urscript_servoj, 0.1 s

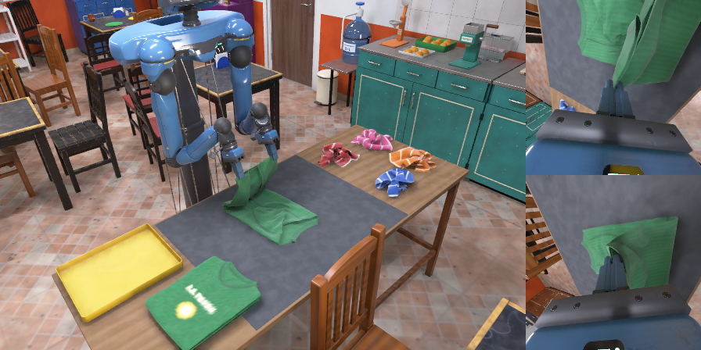R joints -25 -6 140 -10 -113 -71, 397 -110 1035, 39 0 -92, -92 0 -39, 3. L joints -27 -4 138 -11 -113 111, 402 96 1035, 39 0 -92, -92 0 -39, 5. Torso joints 747. Base. Camera 1477 -1022 1981, -60 58 -56, 71 70 -3
servoj([-0.4299, -0.1028, 2.4414, -0.1745, -1.9682, -1.2407]) # right
rq_move(247) # right
servoj([-0.4712, -0.0745, 2.4147, -0.1943, -1.9749, 1.9347]) # left
rq_move(241) # left
set_torso([0.747])
set_base([0.000, 0.000, 0.0000])

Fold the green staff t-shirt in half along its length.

servoj([-0.3821, -0.0195, 2.3488, -0.1430, -1.9892, -1.2713]) # right
rq_move(255) # right
servoj([-0.4116, 0.0145, 2.3202, -0.1530, -2.0088, 1.8970]) # left
rq_move(237) # left
